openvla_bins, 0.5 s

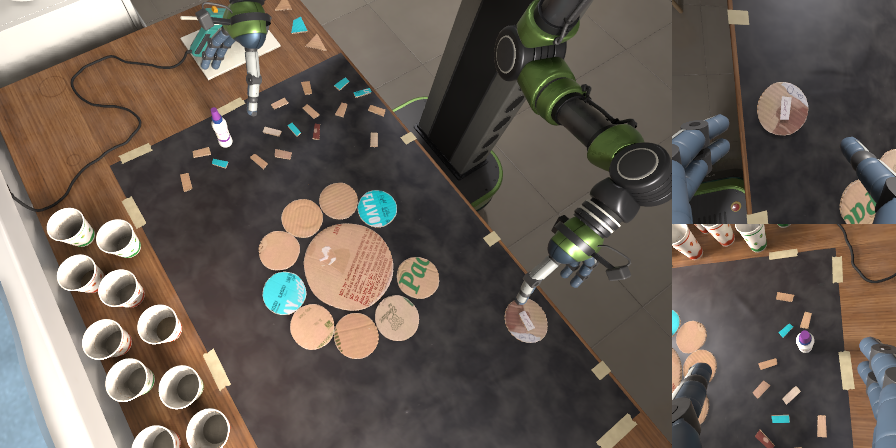R -195 -260 798, -37 68 64, -61 -69 38, 126, tips 0 -75 145, 12 74 146, -12 74 146. L 372 108 753, -4 71 70, -90 27 -33, 99, tips 0 60 146, 12 -56 147, -12 -56 147. Camera 831, 3 -38 -93

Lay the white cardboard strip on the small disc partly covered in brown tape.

128 128 128 128 128 128 255 128 128 128 128 128 128 128 128 128 129 120 126 121 129 128 255 128 132 128 128 123 128 128 122 128
